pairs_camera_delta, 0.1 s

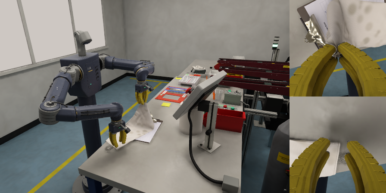R -164 297 1252, 2 92 39, -74 28 -62, 32. L -18 49 1465, 3 92 38, -61 32 -73, 2. Camera 1661, -3 -92 -38

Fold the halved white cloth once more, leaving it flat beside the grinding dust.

R: position x=+0 y=+0 z=+0 grip=-2 | L: position x=+0 y=+0 z=+0 grip=-2
